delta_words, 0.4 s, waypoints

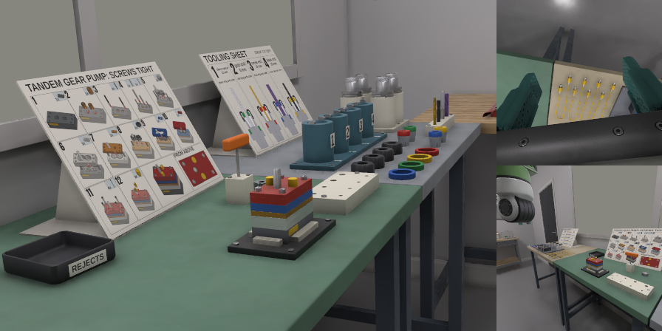R 75 -34 393, 0 100 0, -10 0 -99, 94. Base. Camera 1169, -1 21 98, 100 6 0

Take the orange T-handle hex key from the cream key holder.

R left 26 down 78 away 19 cw 10 close 48
